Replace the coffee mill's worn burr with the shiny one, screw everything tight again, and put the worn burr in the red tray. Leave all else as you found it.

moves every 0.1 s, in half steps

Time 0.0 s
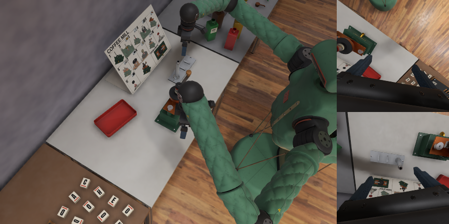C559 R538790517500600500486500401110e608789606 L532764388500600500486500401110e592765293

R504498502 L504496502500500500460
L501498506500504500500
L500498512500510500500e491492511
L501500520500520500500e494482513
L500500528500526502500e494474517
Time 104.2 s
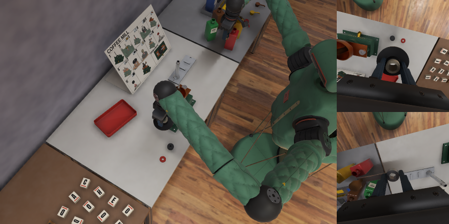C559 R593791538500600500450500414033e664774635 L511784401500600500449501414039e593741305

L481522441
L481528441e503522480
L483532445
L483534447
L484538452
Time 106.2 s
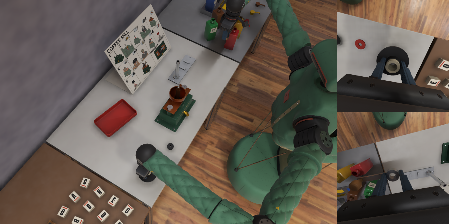C559 R593791538500600500450500414033e664773635 L495838362500600500449500414039e597767287

L504542499
L502530498
L502512500
hold
hold
L502496500
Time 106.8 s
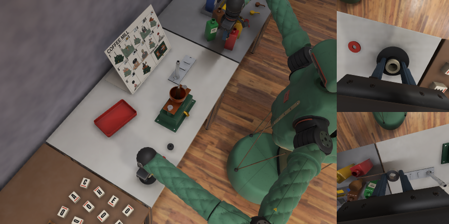C559 R593791538500600500450500414033e664774635 L495844361500600500449500414039e597771287

hold
hold
L502496502
hold
L504496502
hold
L502496500
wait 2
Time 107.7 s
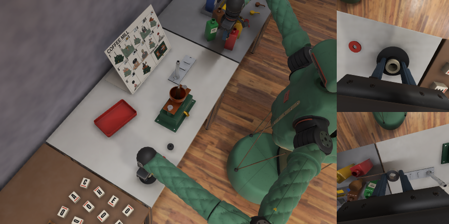C559 R593791538500600500450500414033e664774635 L496844362500600500449500414039e597771287

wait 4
L502498500
L502500500
L502502500
L502504500
L502504500
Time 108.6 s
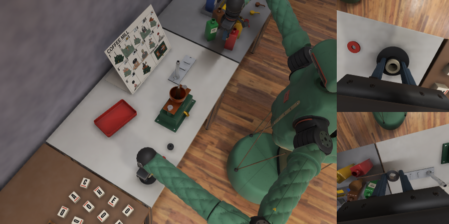C559 R593791538500600500450500414033e664774635 L495845362500600500449500414039e596771287

L502504500
L502502500e489496511
L502502500
hold
hold
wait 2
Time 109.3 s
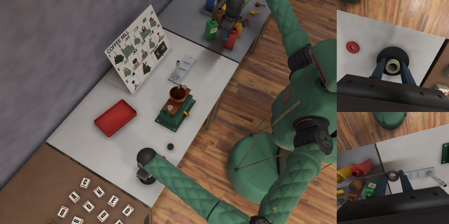C559 R593791538500600500450500414033e664773635 L495846362500600500449500414039e596770287

hold
hold
hold
hold
L502500500500500500517
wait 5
L502486498
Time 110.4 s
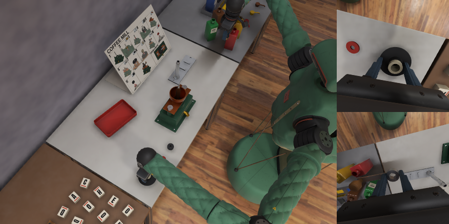C559 R593791538500600500450500414033e664773635 L495846362500600500449500414056e596770287

L502470498
L502448500
L503436504
L506430515500508500500e494474515
L511430528500516500500
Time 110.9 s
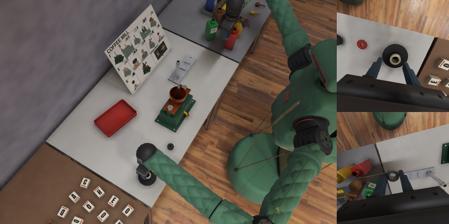C559 R593791538500600500450500414033e664774635 L496833363500600501447501415056e597767287

L515436540500524500500
L516444548500532500500
L517454555498536500500e476478529
L517460557500536500500
L517460557500534500500
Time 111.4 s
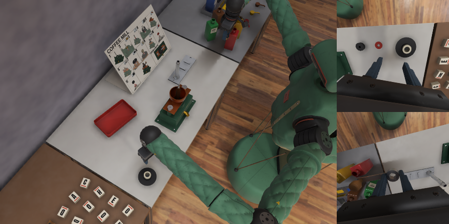C559 R593791538500600500450500414033e664774635 L499820376500600500426500433056e595761292

L517462555500534500500e476482533
L517460555500536500500
L517460555500536500500
L517462555500534500500e476482533
L517464553500534500500
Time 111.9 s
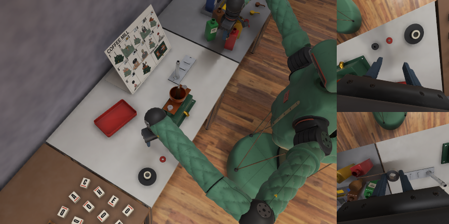C559 R593791538500600500450500414033e664774635 L504810391500600500408500460056e591756298

L517462555500536500500
L517464555500536500500
L519466557502536500500e475484539
L521472557502534500500
L521476557500534500500
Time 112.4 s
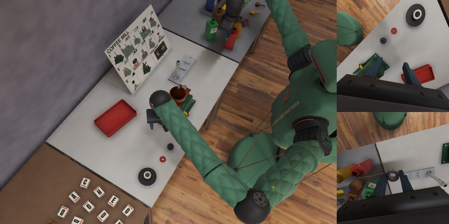C559 R593791538500600500450500414033e664774635 L508802406500600500400500492056e586751306

L523480557500536500500e471490541
L523488559500536500500
L525492558500534500500
L527496560500534500500e471498541
L527498560500536500500
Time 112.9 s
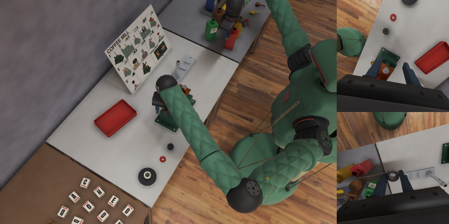C559 R593791538500600500450500414033e664774635 L514799422500600499403500525056e581749315

L525502560502534500500
L525510560502532500500e470504543
L522524549500526500500
L519534539500518500500
L514538520500510500500
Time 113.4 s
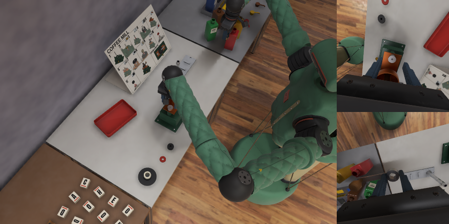C559 R593791538500600500450500414033e664774635 L519804437500600499413500549056e575749323

L509532509
L506518501
hold
L502496498
hold
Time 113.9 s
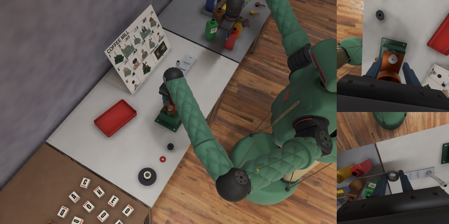C559 R593791538500600500450500414033e664773635 L521809438500600499414500550056e574751323

hold
hold
L501498496
L501498494
Le497500506
hold
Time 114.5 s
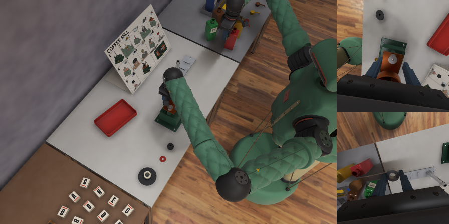C559 R593791538500600500450500414033e664774635 L520809438500600499414500550056e574751323

hold
hold
hold
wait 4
L502500498502506500482
L502502498502512500500
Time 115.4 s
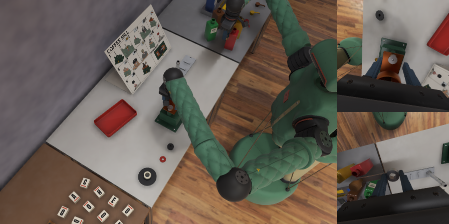C559 R593791538500600500450500414033e664774635 L520809438500600500414500552056e574751323

L502504496500518500500
L502504496500522500500
L502506498500526500500
L502508498500528500500e489514509
L502510498500530500500
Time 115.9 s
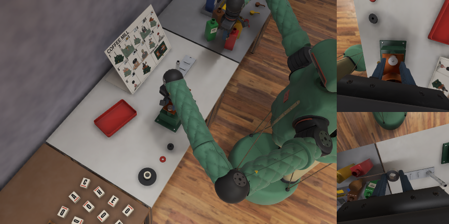C559 R593791538500600500450500414033e664774635 L520811438500600500427500569038e573754322

L502508498500530500500
L500508498500530500500
L500508498500530500500e491514509
L502508498500528500500
L502508498500528500500
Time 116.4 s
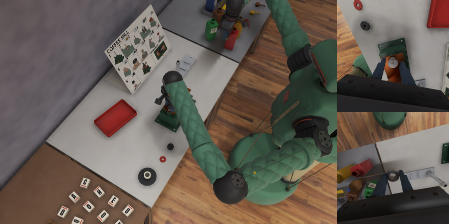C559 R593791538500600500450500414033e664774635 L520814438500600499449501586038e572757322

L502506498500526500500
L502506498500524500500
L502504498502520500500
L500504498502516500500e493506505
hold
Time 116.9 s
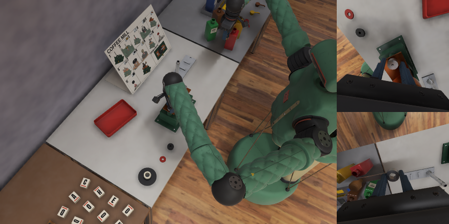C559 R593791538500600500450500414033e664774635 L520816438500600500468500595038e571759322

hold
hold
L502498496
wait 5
L502498498500500500462
hold
